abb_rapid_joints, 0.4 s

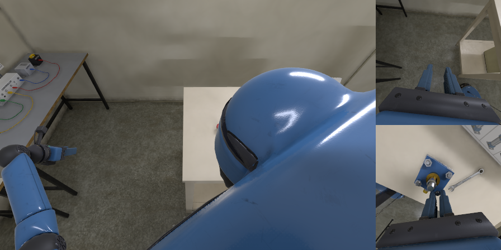R joints 99 42 57 0 -99 88, -8 -797 167, 0 0 -100, -12 -99 0, 12. L joints -10 40 60 26 -77 132, 722 10 208, 31 -48 -82, -84 -54 0, 30. Torso joints 842. Base. Head -48 52. Camera 79 -55 877, 41 -46 -79, -74 -67 0
T_ROB_R: MoveAbsJ [98.6,41.9,57.1,0.0,-99.3,88.4], vmax, fine, tool0;
T_ROB_R: g_MoveTo 12.1;
T_ROB_L: MoveAbsJ [-9.8,40.3,60.2,25.7,-76.7,132.1], vmax, fine, tool0;
T_ROB_L: g_MoveTo 30.4;
Set_torso [842.5];
Set_base [0.0,0.0,0.0];
Set_head [-48.1,52.0];

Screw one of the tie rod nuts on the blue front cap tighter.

T_ROB_R: MoveAbsJ [98.4,41.9,57.0,0.1,-99.2,104.2], vmax, fine, tool0;
T_ROB_R: g_MoveTo 0.0;
T_ROB_L: MoveAbsJ [-9.9,40.5,59.9,25.6,-76.6,132.1], vmax, fine, tool0;
Set_base [0.0,-0.2,0.0];
Set_head [-48.0,52.0];
